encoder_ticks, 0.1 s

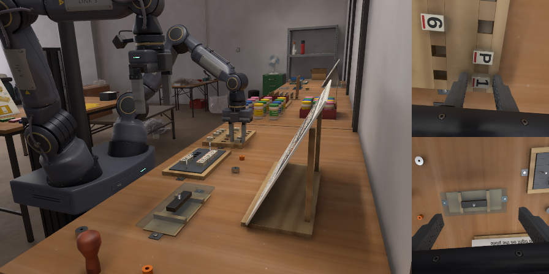R joints -8 11 8 85 -21 90 17, 422 -216 255, 0 0 -100, 0 100 0, 110. L joints 17 29 13 97 -32 57 -80, 473 297 33, 0 0 -100, 100 -2 0, 36. Torso joints 415. Base. Camera 798 -828 361, -37 89 -26, 93 37 -4
1956,2169,2137,3020,1813,3069,2242,110,2245,2376,2191,3147,1689,2698,1142,36,415,0,0,2048

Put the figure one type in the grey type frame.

1956,2169,2137,3020,1813,3069,2242,110,2245,2376,2191,3147,1689,2698,1142,13,415,0,0,2048
